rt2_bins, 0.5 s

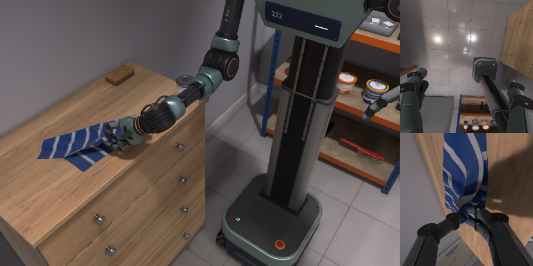R 586 -378 55, 27 -75 -61, 5 64 -77, 0, tips 0 -9 145, 12 3 146, -12 3 147. L 411 362 376, 0 0 -100, 0 -100 0, 126, tips 0 75 145, 12 -74 147, -12 -74 147. Camera 1059 356 854, -58 -45 -68, -60 80 -1

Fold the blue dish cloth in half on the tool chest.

0 106 134 139 92 111 175 255 128 128 128 128 128 128 128 128 128 128 128 128 128 128 128 0 128 128 128 128 128 128 128 128 128
